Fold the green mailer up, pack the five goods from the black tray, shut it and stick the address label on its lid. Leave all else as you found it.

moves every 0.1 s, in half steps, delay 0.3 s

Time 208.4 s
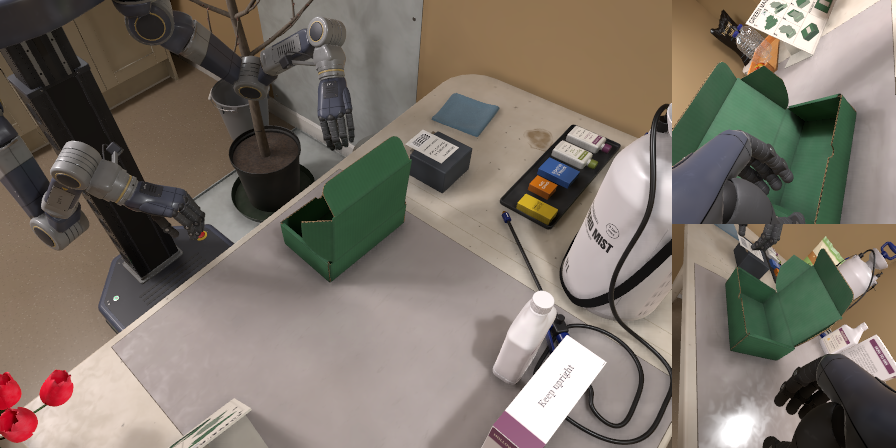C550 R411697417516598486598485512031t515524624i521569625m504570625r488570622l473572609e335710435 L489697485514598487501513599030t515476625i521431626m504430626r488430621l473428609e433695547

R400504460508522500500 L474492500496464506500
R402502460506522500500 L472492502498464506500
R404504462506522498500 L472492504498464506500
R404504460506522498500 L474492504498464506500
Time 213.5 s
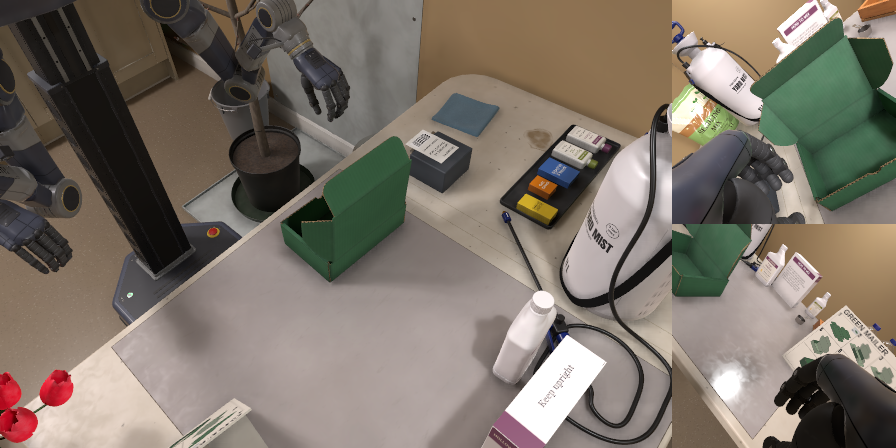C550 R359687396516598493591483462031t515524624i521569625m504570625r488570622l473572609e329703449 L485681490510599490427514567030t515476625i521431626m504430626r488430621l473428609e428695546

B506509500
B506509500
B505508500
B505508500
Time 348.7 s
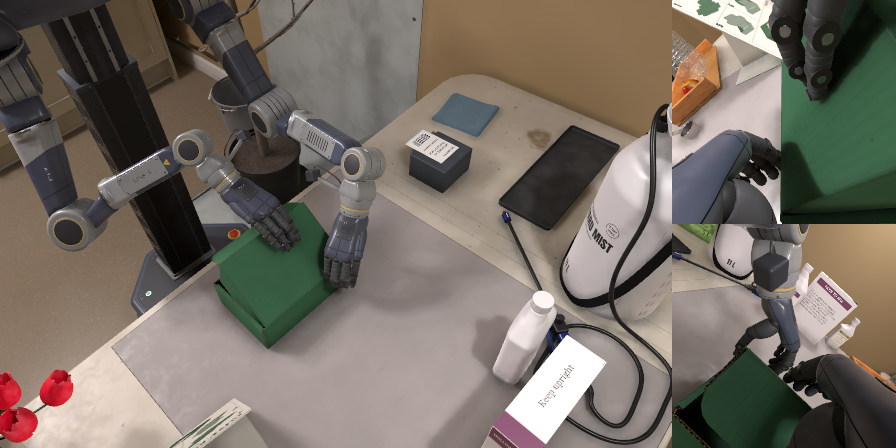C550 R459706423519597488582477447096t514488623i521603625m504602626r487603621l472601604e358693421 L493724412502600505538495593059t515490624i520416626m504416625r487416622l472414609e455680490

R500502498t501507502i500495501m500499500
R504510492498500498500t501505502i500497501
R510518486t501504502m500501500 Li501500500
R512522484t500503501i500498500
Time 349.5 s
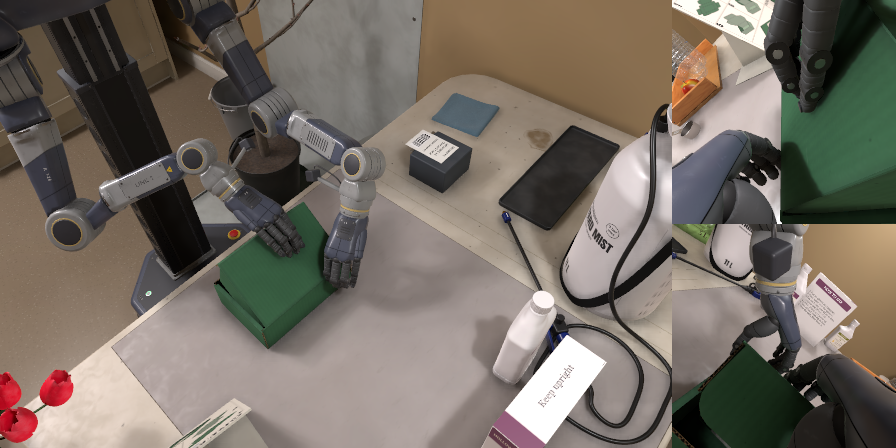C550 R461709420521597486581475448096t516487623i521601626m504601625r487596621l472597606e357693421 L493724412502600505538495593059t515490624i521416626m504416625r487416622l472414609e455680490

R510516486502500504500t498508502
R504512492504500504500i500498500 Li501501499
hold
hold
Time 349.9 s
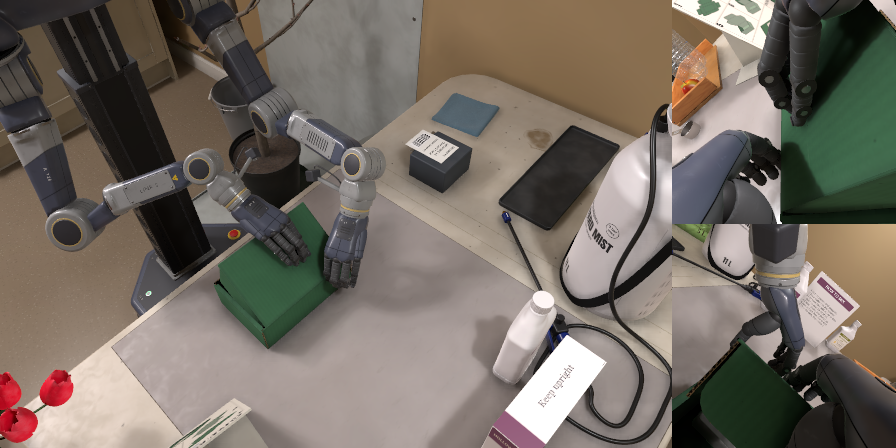C550 R464713417522597486581474448094t515491624i521599626m504600625r487596621l472597606e357693420 L493724412502600505538495593059t515490624i521416626m504416625r487416622l472414609e455680490

R498504500502500504500t497501500i501500500m500501500
R496500502504500510500t497500500
R494496506508500516500t498499500i501501500 Li501501501
R494498506510500516500
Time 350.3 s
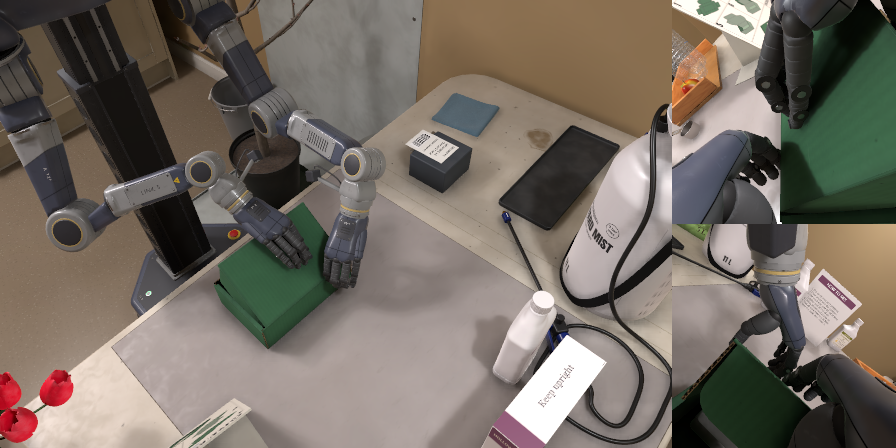C550 R465713416522597487582475448093t515492624i521599626m504600625r487596621l472597606e358692420 L493724412502600505538495593059t515490624i521416625m504416625r487416622l472414609e455680490

R492502508508500514500t500501500i500499500
R494502506506498510500t500507502i500495501m500499500
Rt500508502i500493501m500497500 Lt501500500
hold
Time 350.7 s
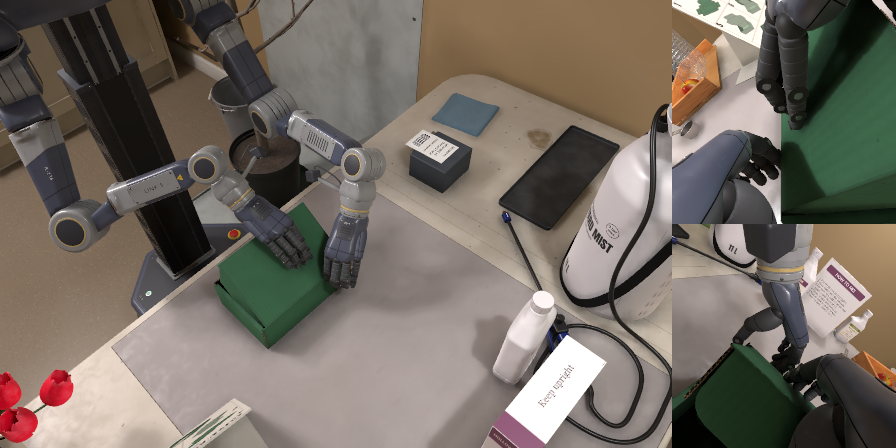C550 R464712417513599492583484446096t514488623i521603625m504602625r487596621l472597606e361690418 L493724412502600505538495593059t515490624i521416625m504416625r487416622l472414609e455680490

R496504504
Rt499505502i501496501
Rt498503501i501497501m500500501
Rt498502500i501498500m500501500 Li500499500
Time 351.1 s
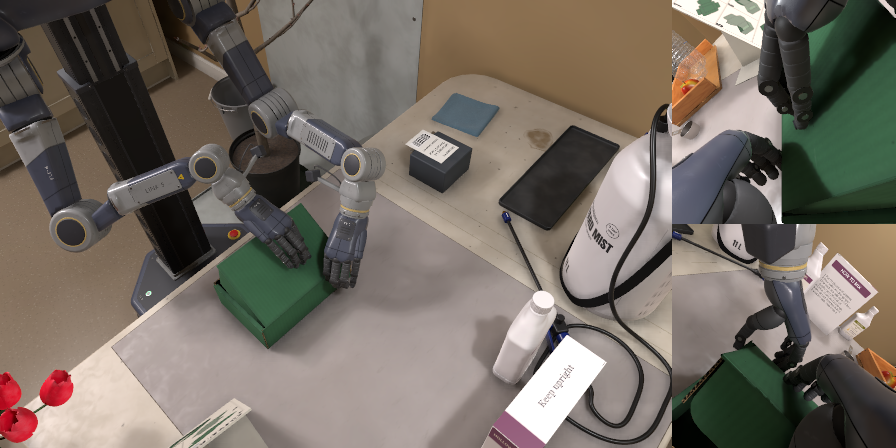C550 R464712417511599493584487447096t515490624i521601626m504601625r487596621l472597606e363689417 L493724412502600505538495592059t515490624i522417626m504416625r487416622l472414609e455680490

R496502502500500502500
R498502502t499503501
R496502504t499505502i500497501m500499500
R488504508496498494500t499507502i500496501
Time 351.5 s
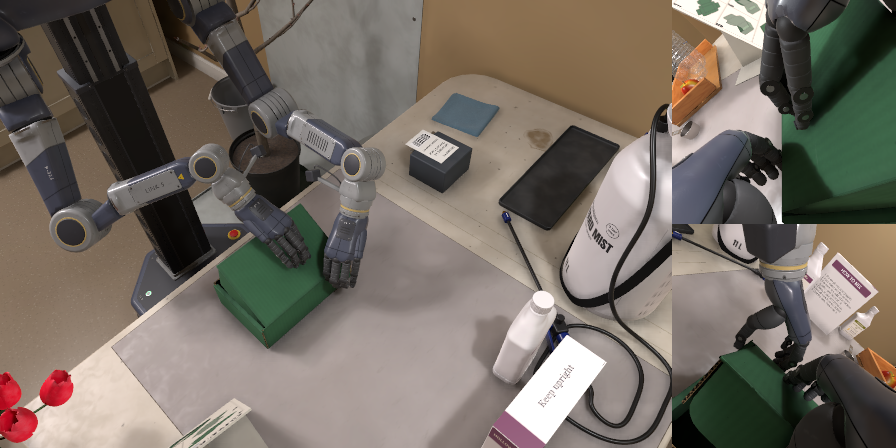C550 R464713417511599493584487447096t514489623i521601626m504601625r487596621l472597606e362689417 L493724412502600505538495592059t515490624i522416626m504416625r487416622l472414609e455680490

R480504514490498484500 Li499500500
R474504518486500478500t499507502i500494501m500497500r500498500l500498501
R474504520484500476500t498506501m500498500e442532542
R484504514t498505501i501496500m500498500
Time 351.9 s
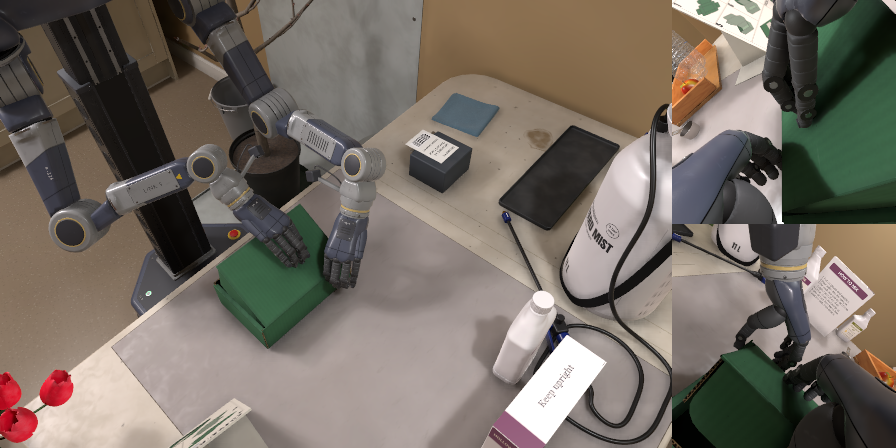C550 R463713418515598491583483447095t515491624i521601626m504601625r487596621l472597606e361691418 L493724412502600505538495592059t515490624i522416626m504416625r487416622l472414609e455680490

R494506508500498498500i501498499
R498508502502498504500t499504501m500499500r500499500l500499500
R498506502502500506500i500497499
R498504502502500504500t499505501i500495500m500498500r500498500l500499501
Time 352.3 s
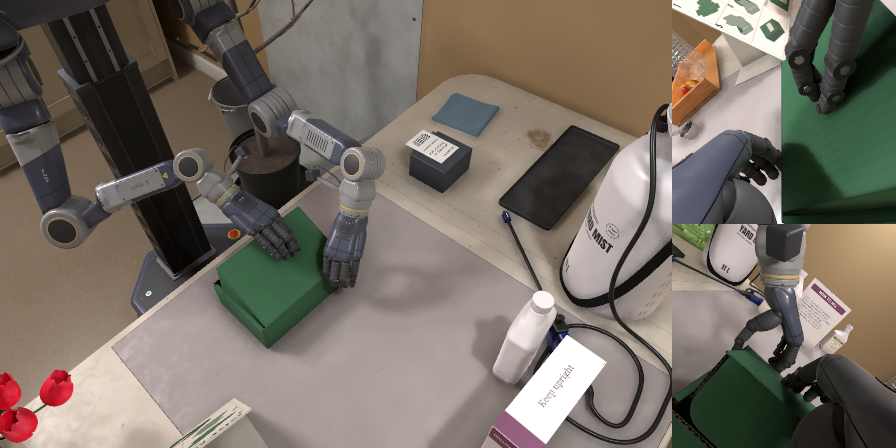C550 R459713421527595483580468449089t514494625i521596627m504598625r487594621l472596607e350697426 L493724412502600505538495592059t515490624i521416626m504416625r487416622l472414609e455680490

Ri500493501
hold
hold
R496504506508500514500
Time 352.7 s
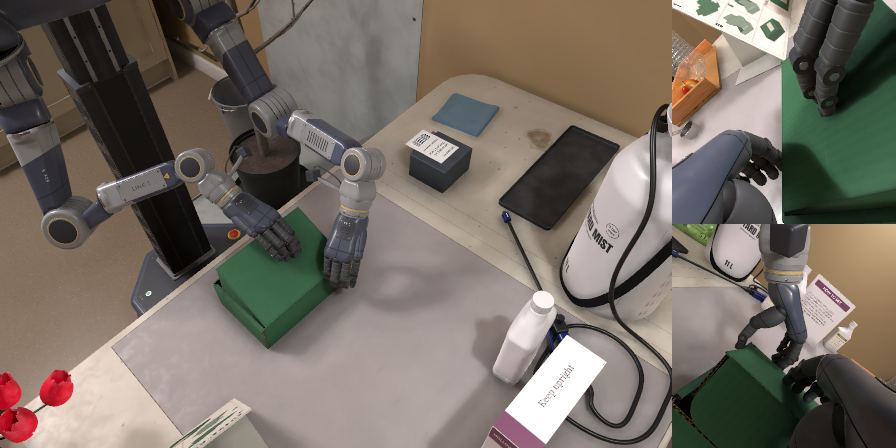C550 R459714421525596484581470449089t514495625i521599625m504598625r487593621l472595607e351696425 L493724412502600505538495592059t515490624i521416626m504416625r487416622l472414609e455680490

R492506512516498526500t499504501
R484510516518498530500m500496501
R476518520518498530500t502502501i500492502m501496501r500498500
R472526518520500530500i500492502
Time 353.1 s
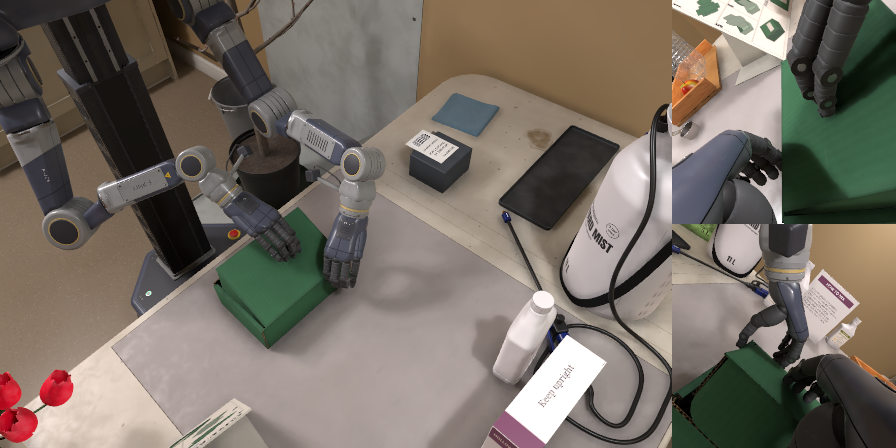C550 R459714421520597487582476448087t513497625i521600625m504599625r487593621l472594607e353695424 L493724412502600505538495592059t515490624i521416626m504416625r487416622l472414609e455680490

R472536516520500530500r500498500 Lt500499500
R472546516518500530500t501502500m500491501
R472552516518500530500t500502500i500486503m500488502r500496501
R474554516516500528500t500503501
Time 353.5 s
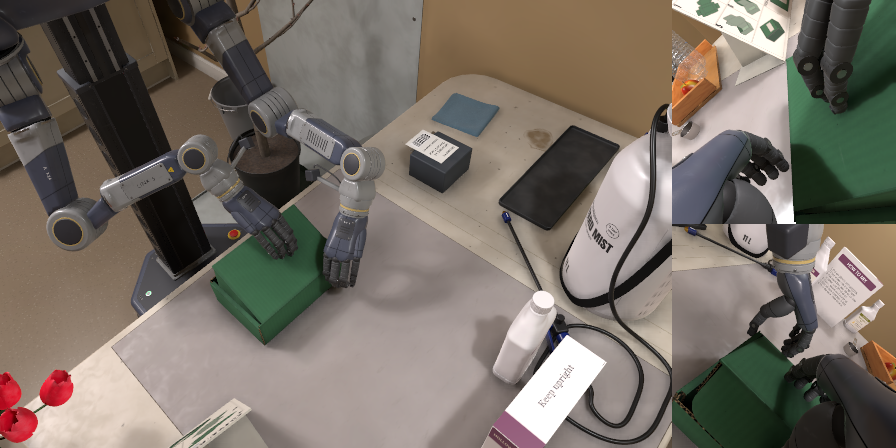C550 R456712423506600497584493447091t515500626i521605624m504606624r487596621l472594607e359692420 L493724412502600505538495592059t515491624i521416626m504416625r487416622l472414609e455680490

R476556514t500504501i500482504m500484503r500494502
Rt500504501i500480505
Rt500505501
Rt500505500i499479505m500482503
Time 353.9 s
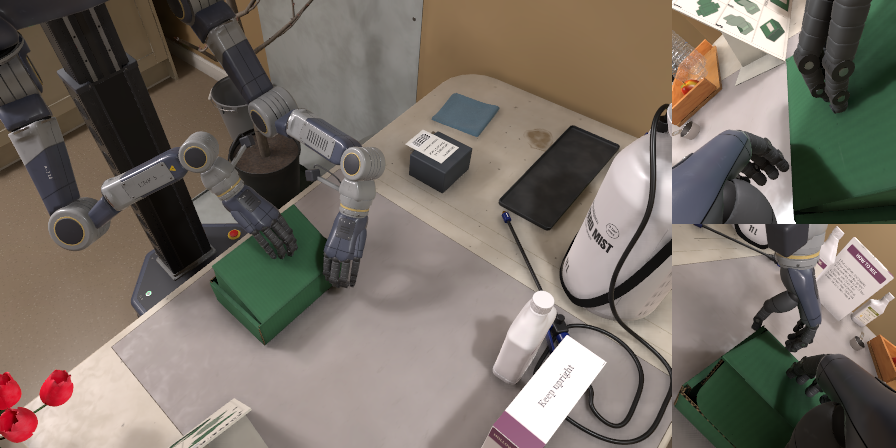C550 R454712424501600499585498447093t515502626i521610622m504612622r487601620l472594607e361691418 L493724413502600504538495592059t515490624i521416626m504416625r487416622l472414609e455680490

Rt500505500
Rt500505500i499478505
Rt500504500i500477505m500481503
Rt500504500r500493502
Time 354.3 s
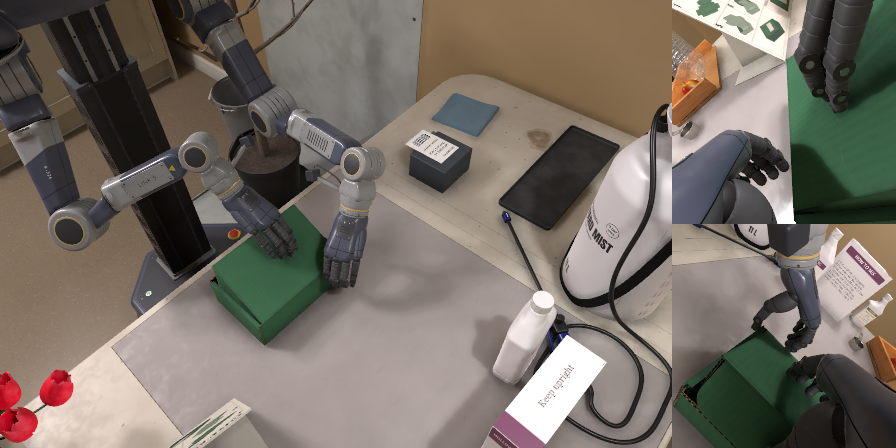C550 R454712424502600499585498447087t515508627i521610622m504611622r487601620l472594607e361691419 L493724412502600504538495592059t515490624i521416626m504416625r487416622l472414609e455680490

Rt500504500i499476505
Rt500505500i499475505m500480503r500492502
Rt500505500
Rt500505500i499474505
R480550512512500520500 L496500500
R486540510508500514500 L492500504
R490530506506500508500m500480503 L490498506
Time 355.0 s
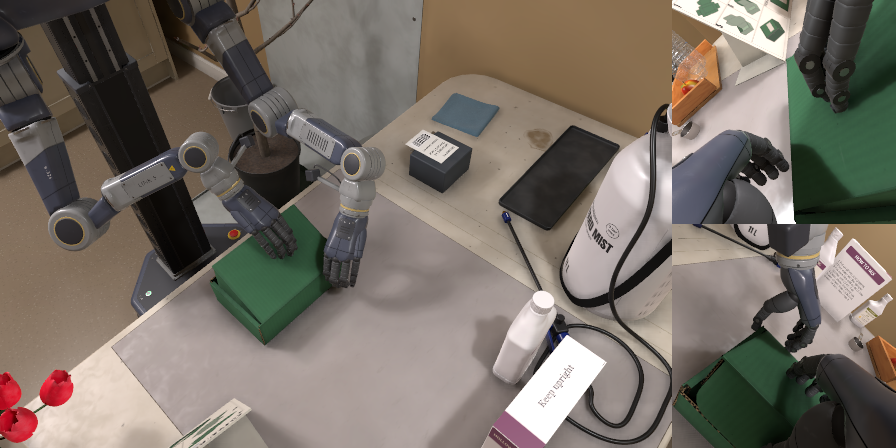C550 R454712424502600499585498447080t516515627i521609622m504611622r488601620l472594607e361691419 L493724412502600504538495592059t515490624i521416626m504416625r487416622l472414609e455680490

R496520504504500502500 L490498506500498500500
R502512502500498498500r500496501e496498498 L492500506
R504502500496498496500r500496500 L492500508502498500500
R508498498496500494500t500506501i501487502m501492501l500499500
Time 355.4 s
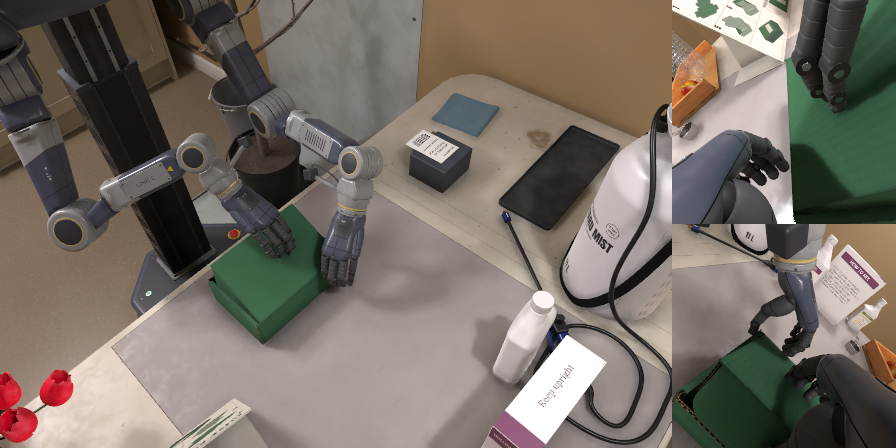C550 R455712424506600496585493447078t515510627i520603624m504604624r487595621l472594607e359692420 L491723413502600504538495593059t515490624i521416626m504416625r487416622l472414609e455681491

R512494494496500494500t500501500i501492501r500499500l500498501
R512494492t501498499i501497500r500499500
R512498488502500502500t500497499i500502499m500502500
R510502492t501500499
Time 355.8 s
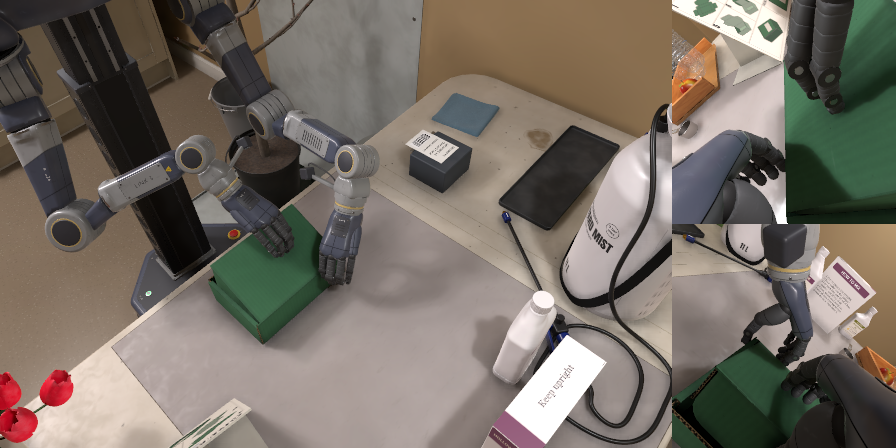C550 R457711423512599493584486448069t515507627i520591626m504592626r487591622l472593608e358692420 L490724414502600505536494593059t515490624i521416626m504416625r487416622l472414609e453683492

Rt500502500i500500499m500500499r500499500l500498501 Li501501500
R500500498i500498500
hold
Rt500506500i500498500m500499500r500499500l500499500
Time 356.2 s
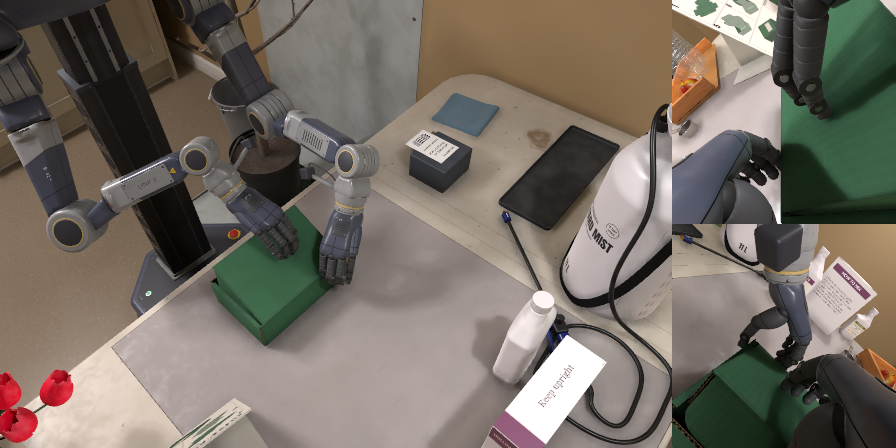C550 R459711421511599493585487448078t515499625i521591626m504594626r487590622l472592608e360691418 L491723414502600505536494593059t515490624i520415626m504416625r487416622l472414609e453683492

Rl500499500 Li501501500
R502500496
R504502492t500507500i500498500m500498500r500499500l500499500
R504504492498500498500
R504506494496500496500
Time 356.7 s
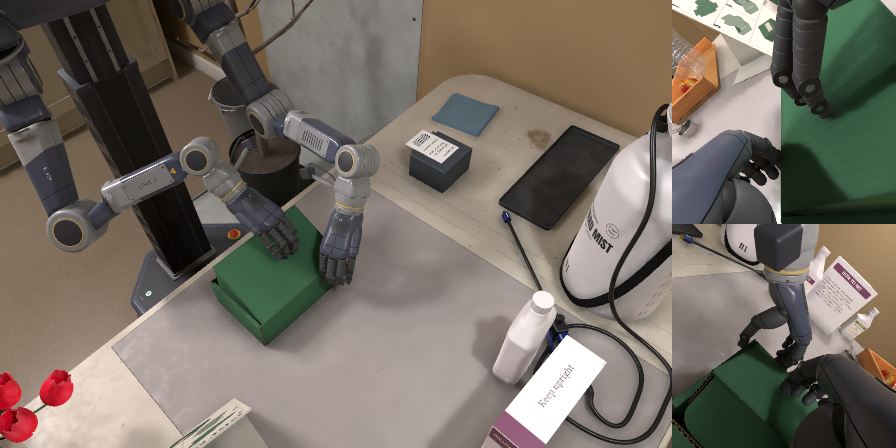C550 R459711421511599493585488448076t515499625i521589625m504592625r488589622l472589609e360691418 L491723414502600505536494593059t515490624i521416625m504416625r487416622l472414609e453683492

R500510498494500492500r500499500 Li501502499
R496514502494500488500
R492514506494500488500t500508501
R490512508494500490500r500499500 Li501502500
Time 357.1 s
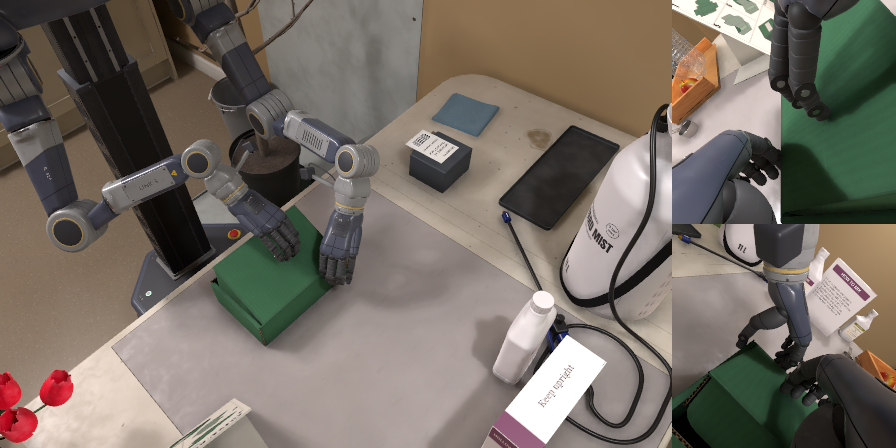C550 R460712420512599492585485449075t515499624i521587625m504590625r488589622l472588609e360691418 L491724414502600505536494593059t515490624i521416625m504416625r487416622l472414609e453683492

R492510506496500494500t500509501i500497500m500497500l500499500 L496498502
Ri500495500l500497500 Li501502501
Rt500507500r500499500
hold
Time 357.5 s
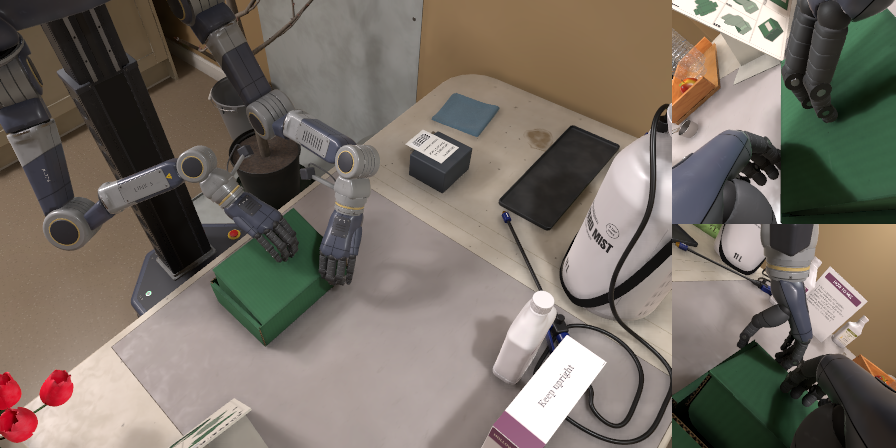C550 R459715421519597488583477449074t515501625i521589625m504590625r488588622l472588609e354695423 L491724414502600505536494593059t515490624i521416625m504416625r487416622l472414609e453683492

hold
R496498504504500506500t500503500i500498500m500499500
R490496510510500516500t500500501i500501500m500501500
R488496510514500522500i500499500m500499500r500501500
R492500508516500526500t500501500i500498500m500498500
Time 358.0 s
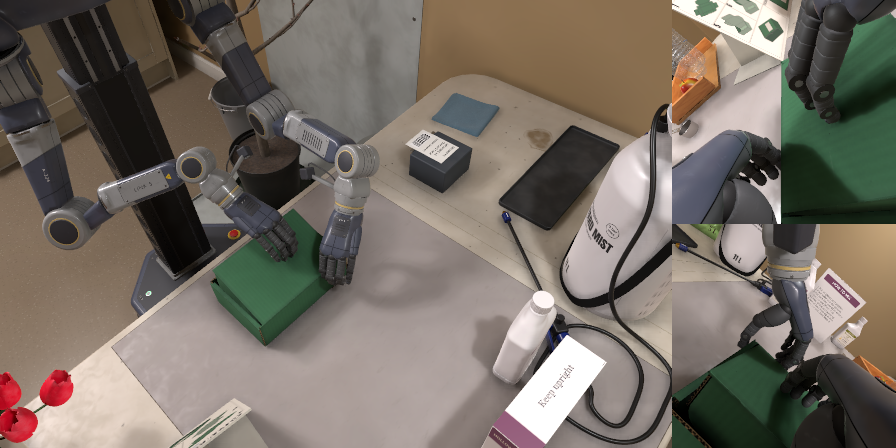C550 R459715421520597487583476450073t515501624i521588625m504589625r488587622l472585609e353695424 L491723414502600505536494593059t515491624i521416625m504416625r487416622l472414609e453683492

R496506506516500528500t500502499i501500500m500498500r500505500l500507499
R498506504516500528500t500503500i500498501l500508499 Li499499500
R502506500514500522500t500511501i500494501m500495500
R508506494510500514500t500501500i500500501m500498501
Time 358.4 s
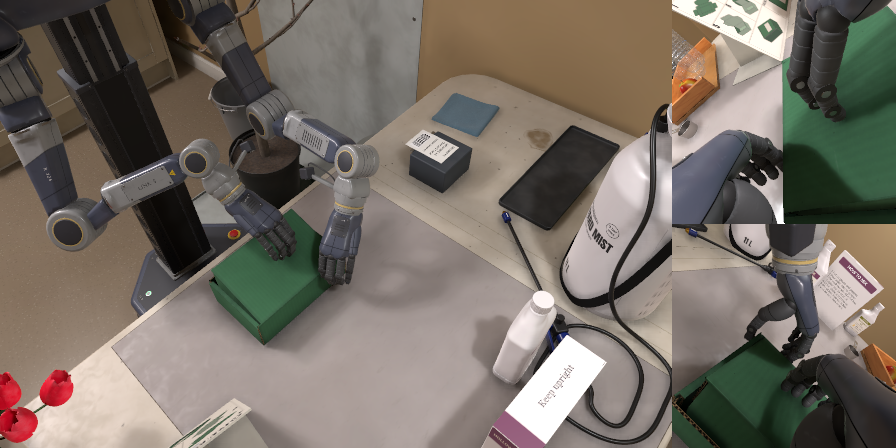C550 R457714423506600496585493448076t515501625i520590625m504592625r488587622l472585609e359692420 L490724414502600505536494593058t515491624i522418626m504416625r487416622l472414609e453683492

R514506488 Li500499500
R516508484500500500500i501504500e510488488
R516510480496500492500t500497500
R516512478492500488500i501504499
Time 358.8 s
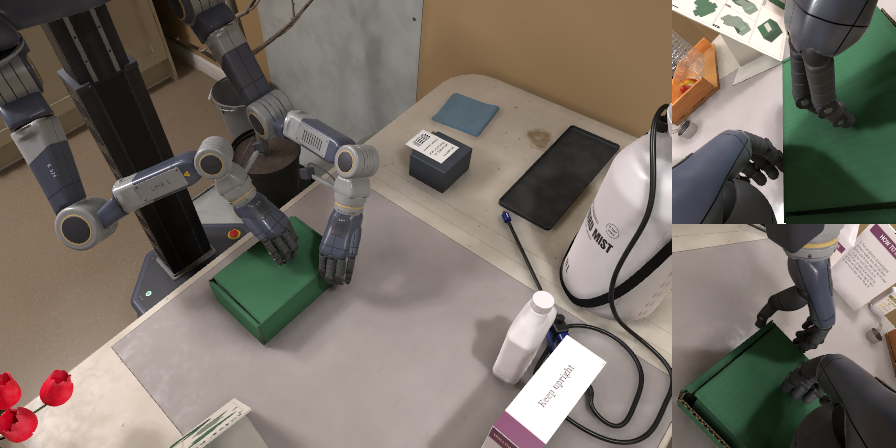C550 R457715423490599506585511448066t515508625i520588626m504589625r488591622l472593608e367687416 L490724414502600505536494593059t515491624i521417626m504416625r487416622l472414609e453683492

R510514482488500484500i500503499
R504516492486500478500m500504500
R500514498490500482500i499500500
Ri500499500m499505500
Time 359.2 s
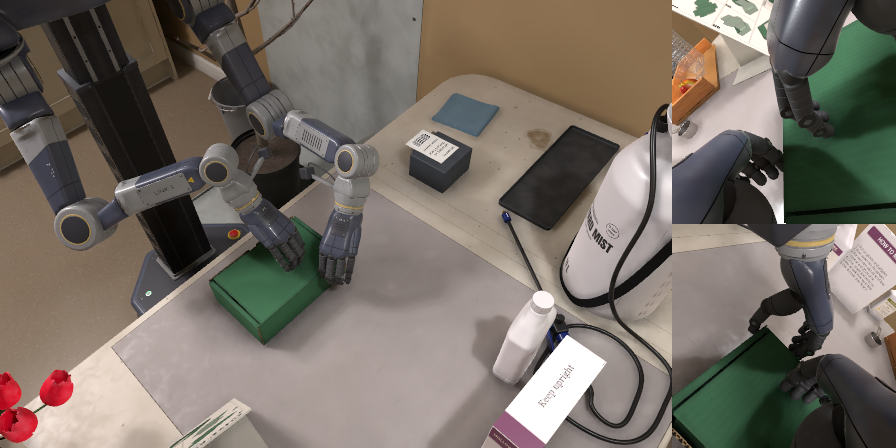C550 R461717419494600504585507448072t515502625i521591626m504588625r488592622l472593608e367686415 L490724414502600505536494593059t515490624i521416626m504416625r487416622l472414609e453683492

R498506500498500498500t500502500m500501500
Ri500499500m500499500
Rt500503500
R498490500 L504488500
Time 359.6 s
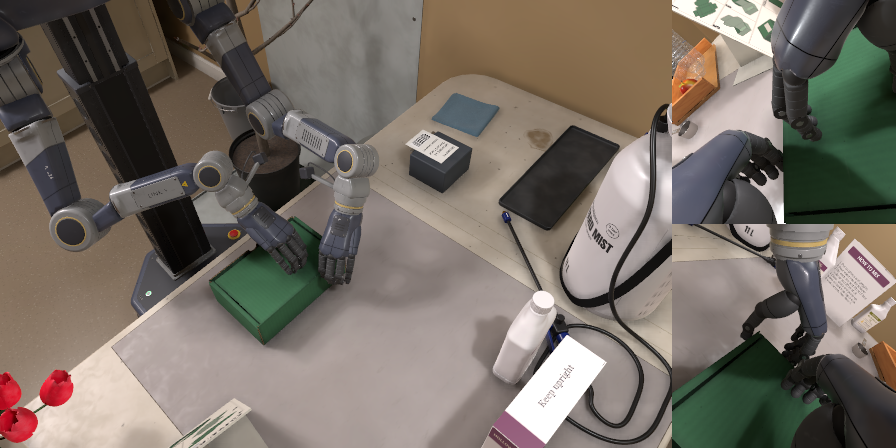C550 R462718418505600497585494448076t515501624i521592625m504593625r488592622l472593608e362689417 L490723414502600505536494593059t515490624i521416626m504416625r487416622l472414609e453683492

R498470500 L512472502
R488454492498494496500 L518454506
R470454482498484498500t500499500 L522438512
R468468482498484498500 L516448512
R482486492 L506474506
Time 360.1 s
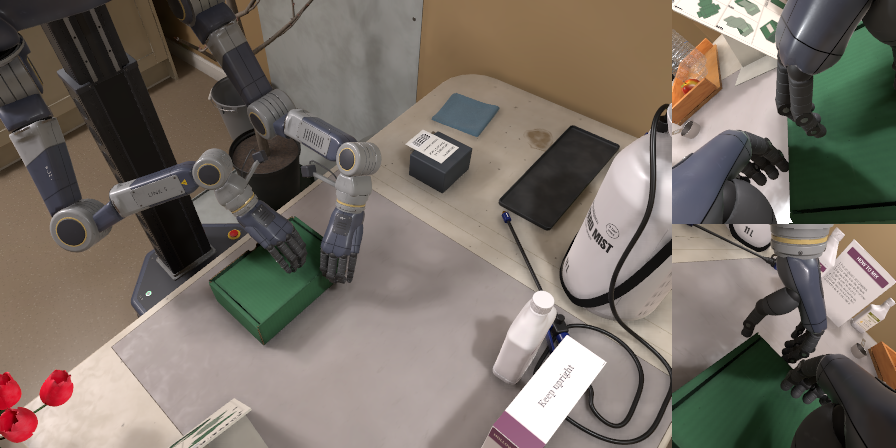C550 R462716418505600497585494448073t515503624i521591625m504591625r488592622l472593608e363689417 L492721414502600505536494593059t515490624i521416626m504416625r487416622l472414609e454682492

R496498500500498500500
hold
hold
hold
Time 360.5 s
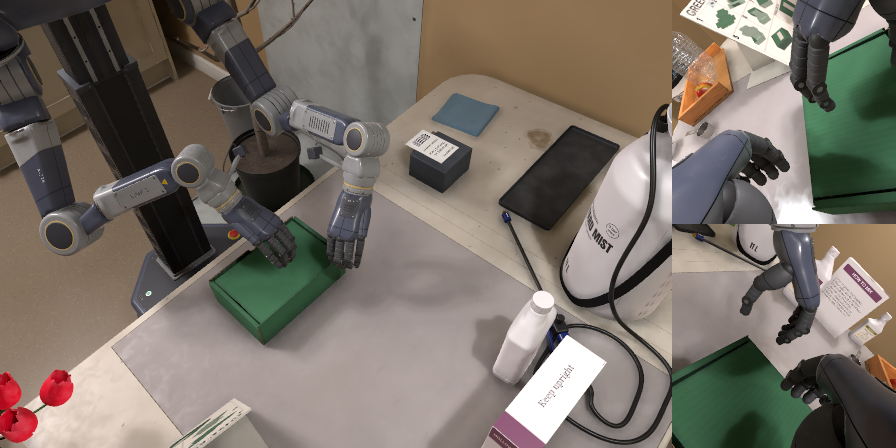C550 R457709415507600497590492456074t515503624i521591625m504591625r488592622l472593608e358689415 L495711416502600505536495593059t515490624i521416626m504416625r487416622l472414609e457679491

R468488482500484500500t500505500i500494500m500495500r500495500l500496501e468502490 L508472528494494498500
R438476464500468500500e438506486 L516446558490486498500
R426472460500464498500i500494500m500495500r500495500l500496501e430506490 L512452582484478496500
R426472462500462498500t499500500i500499500m500499500r500496500l500497500 L506472598480474496500
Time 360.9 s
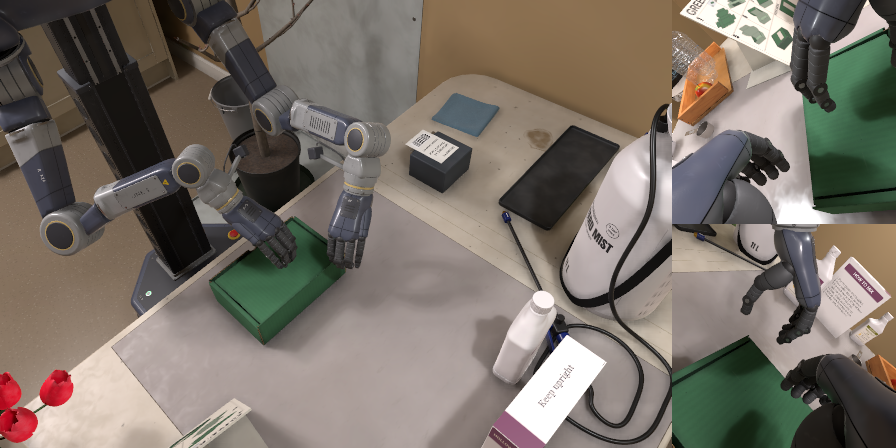C550 R458709415506600497590493456074t515503624i521591625m504591625r488592622l472593608e359689415 L496712416502600505536494593059t515490624i521416626m504416625r487416622l472414609e458679491

R428472458500462498500t500508500i500495500m500498500 L506482608480470496500
R428474456500462500500t500503500i500499500m500498500 L508486608480470496500
R428478456500462500500t500507500i500495500 L510488606480470496500
R434482460500466500500t500498500i500501500 L508490604480470496500
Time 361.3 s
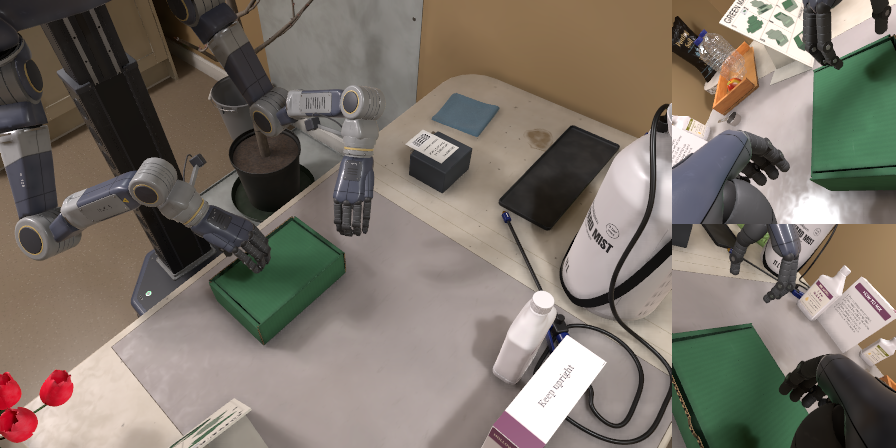C550 R443704406508600498598492481064t515507624i521585625m504586625r488586622l473588609e344691413 L499702432505600494522505597059t515490624i521416626m504416625r487416622l472414609e453688501

R458488476502478500500t500498500 L508490604480470496500
L508488606480470496500
L506488606478470496500
L504490604478470496500
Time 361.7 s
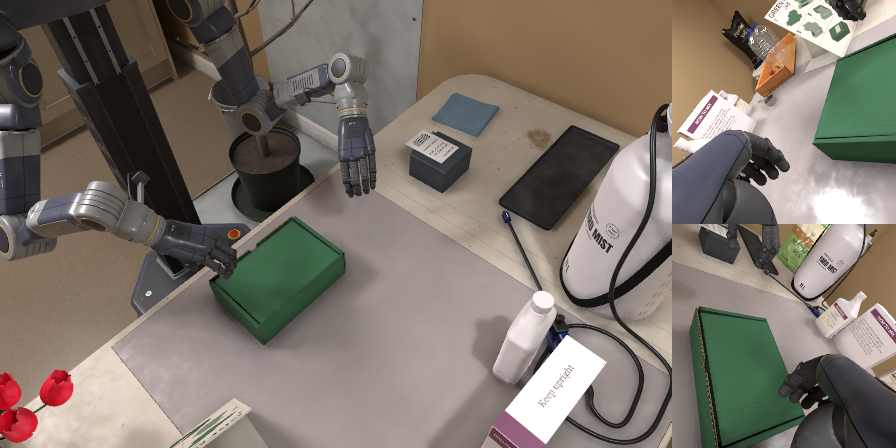C550 R428699397509600500599491508056t515512625i521582625m504584625r488584622l473587609e334689411 L501699455511597480500521598059t515490624i521416626m504416625r487416622l472414609e440698514

L504494606480472496500
R498500500 L508498608482472496500
L512502606482472496500
L516506604482474496500
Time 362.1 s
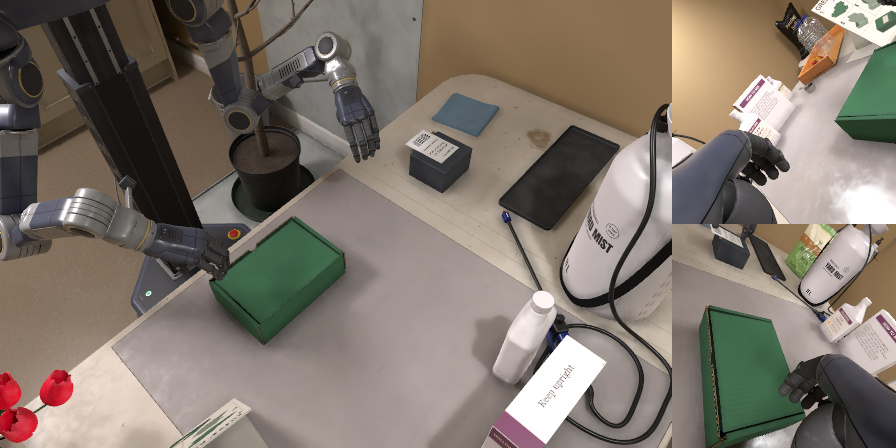C550 R427699396509600501599491512059t515510625i521584625m504584625r488584622l473587609e334689411 L503697477521592467478537590059t515490624i521416626m504416625r487416622l472414609e427702522

L516510606482474496500
L516512608482474496500
L518512608482476496500
L520510606484476496500
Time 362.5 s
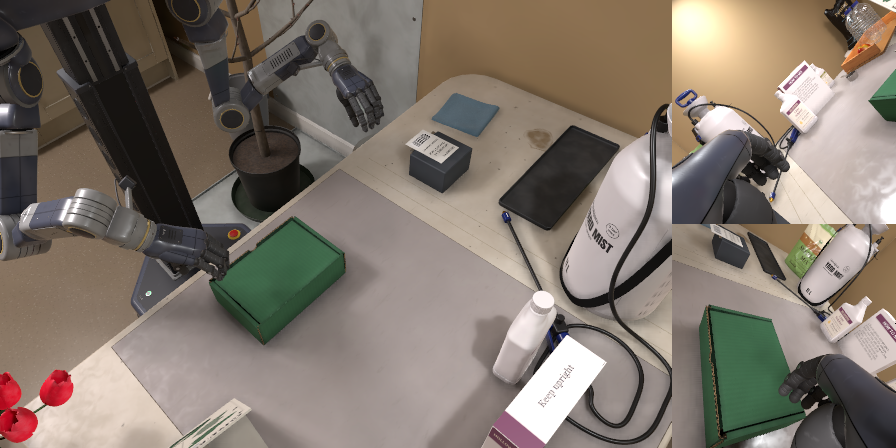C550 R427699396509600501599491512059t515510625i521584625m504584625r488584622l473587609e334689411 L506697500532586460462550578059t515490624i521416626m504416625r487416622l472414609e420703525

L520508602484474496500
L516506594484476496500
L508502558490486498500
hold
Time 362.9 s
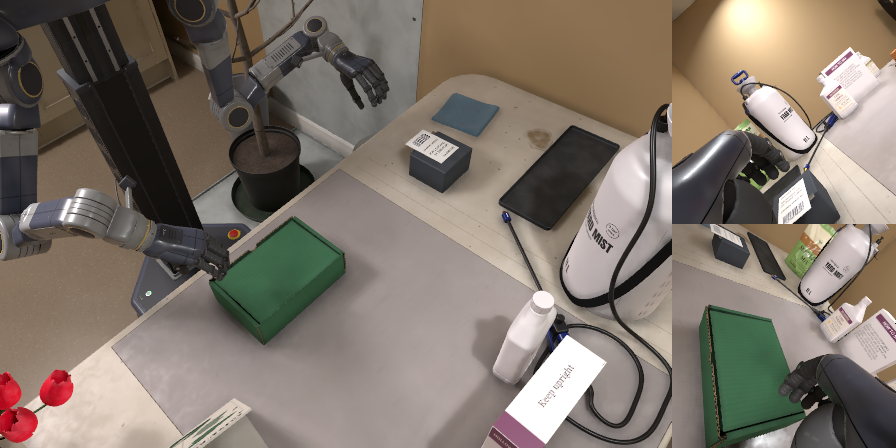C550 R427699396509600501599491512059t515510625i521584625m504584625r488584622l473587609e334689411 L511699524542579455451562561059t515490624i521416626m504416625r487416622l472414609e422703524

L500498500
hold
hold
hold
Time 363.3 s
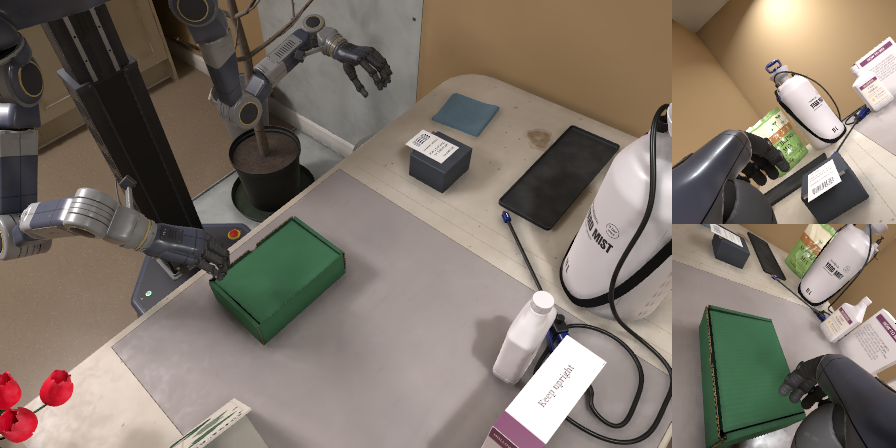C550 R427699396509600501599491512059t515510625i521584625m504584625r488584622l473587609e334689411 L513700537549574454445567550059t515490624i521416626m504416625r487416622l472414609e426702525

Lt500501500i500499500m500501500
Lt500505501i499493501m500510497r500506498l501501500
Lt500513500i497486500m501532479r501524489l503518499
Lt500519499i495485499m502537461r502542467l506539486
Lt500517498i495485497m502527456r502537453l506545462
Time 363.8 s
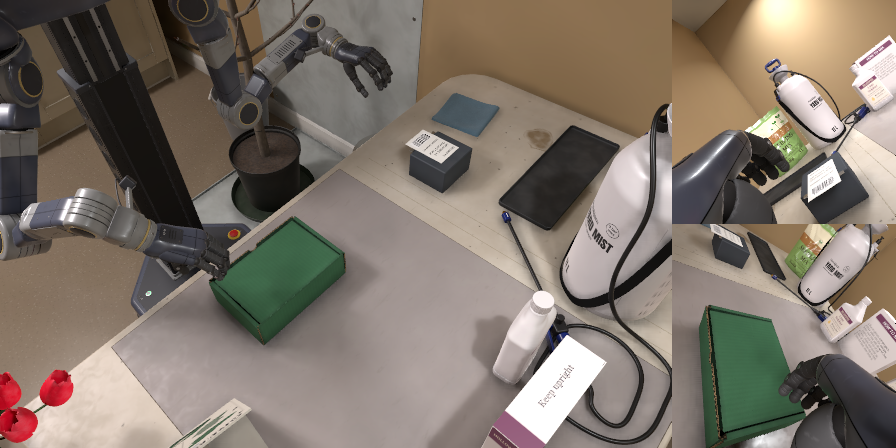C550 R427699396509600501599491512059t515510625i521584625m504584625r488584622l473587609e334689411 L514699536549574454445567550059t515490624i521416626m504417625r487416622l472414609e426702525

Lr502518459l503528453
Lr501503476l501509468
Lm500501495
Ll501500498
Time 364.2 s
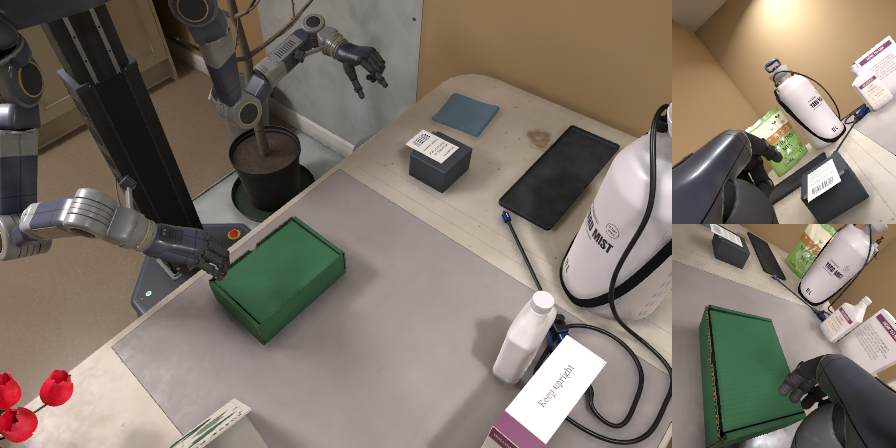C550 R427699396509600501599491512059t515510625i521584625m504584625r488584622l473587609e334689411 L513699536549574454445567550069t515510624i516397624m506456583r489460582l478460585e426702525

Lr500500498l501500498
hold
Ll500500498
hold
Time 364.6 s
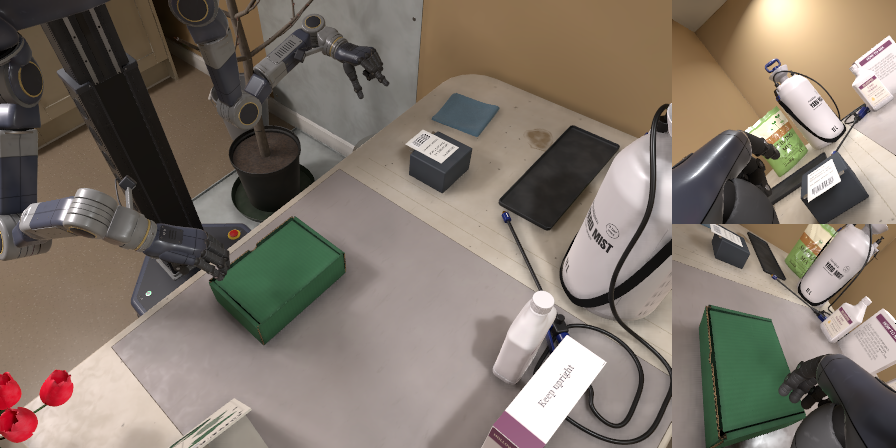C550 R427699396509600501599491512059t515510625i521584625m504584625r488584622l473587609e334689411 L513699536549574454445567551072t515512623i515394623m506457574r490460567l479462563e426702525

hold
Ll500499499
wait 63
L512524488490498490500t500495501i500512502
L524550474482498478500t500488501i500518502
L528562470478498476500i500517501
L528558472478498476500t500487500i500512500
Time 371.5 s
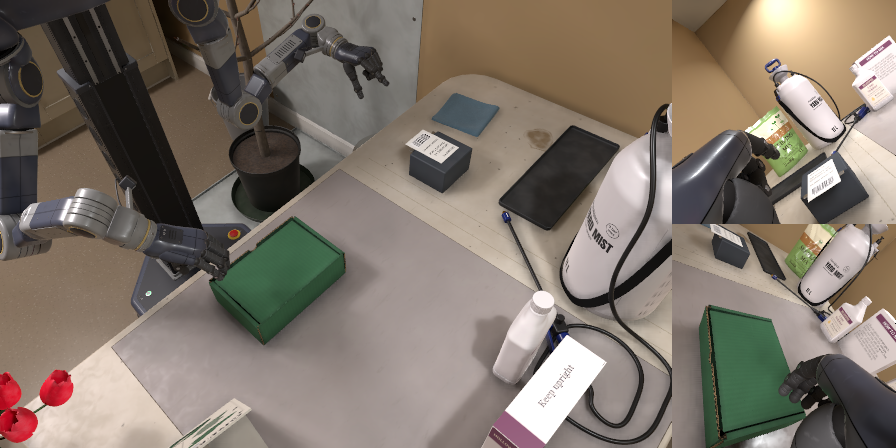C550 R427699396509600501599491512059t515510625i521584625m504584625r488584622l473587609e334689411 L514700536550573454446568550071t515512623i515394624m506457574r490460566l479461560e426702525

L532552468478500476500t500487500i500512500
L538546464480500476500t500486500i500513500
L540542464480498476500t500487500i500512500
L538536466480500478500t500489500i500510500
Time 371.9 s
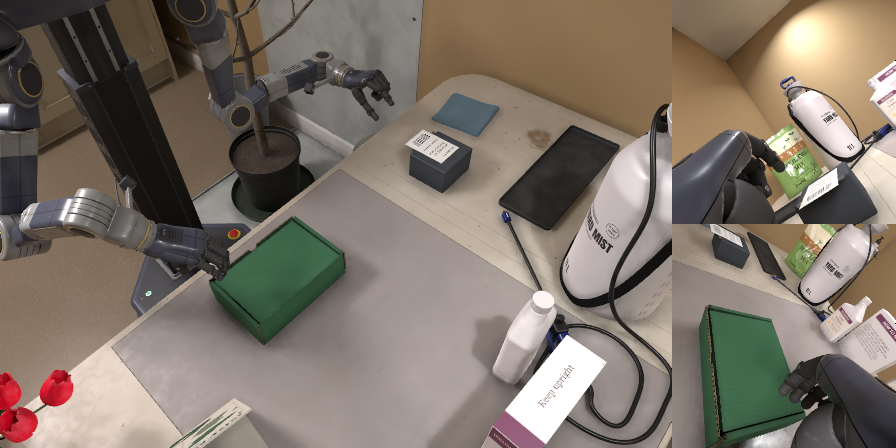C550 R427699396509600501599491512059t515510625i521584625m504584625r488584622l473587609e334689411 L521712529562555444459584537047t515498624i515415625m506457574r490460566l479461560e421703524

L522520480488500486500t500490500i500505500
L506506496t500491500i500504500
L498500500t501495499i501509498r500500499l500500499
Lt500499500i500502500r500500501
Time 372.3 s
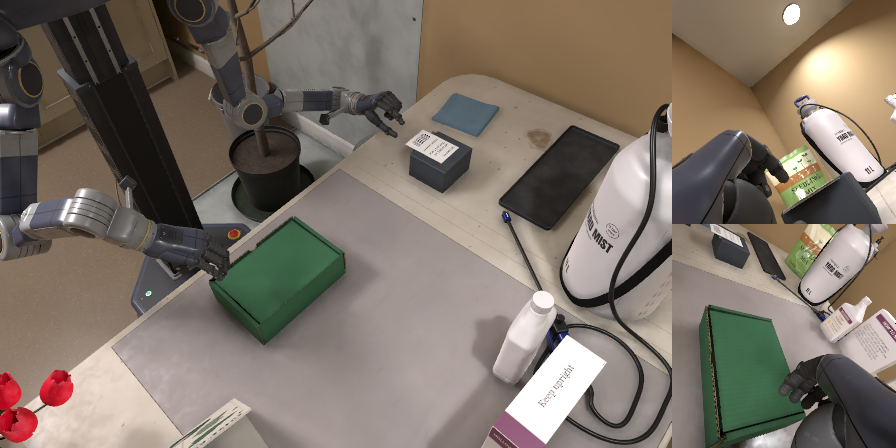C550 R427699396509600501599491512059t515510625i521584625m504584625r488584622l473587609e334689411 L530720521569535437474594523024t515482624i515429625m506457574r490460566l479461560e430702524

Lt500496499i500505499r500501500
Lt501485497i502512497m500500498r500500498l501500498
Lt500499500i500501500m500499500r500500499l501500500
L498500500i499494501r500500501
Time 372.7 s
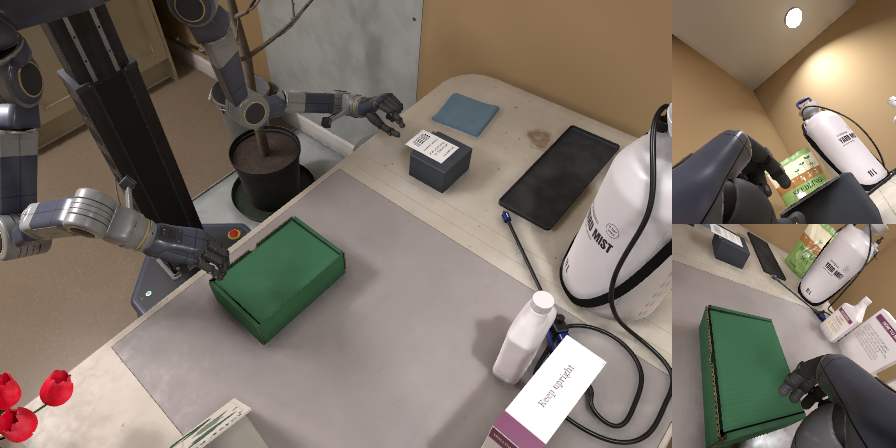C550 R427699396509600501599491512059t515510625i521584625m504584625r488584622l473587609e334689411 L530720521570534437475594523015t515476624i516434625m506457574r490460566l478461559e431701524

hold
Lm500500501r500500501l500500501
hold
hold
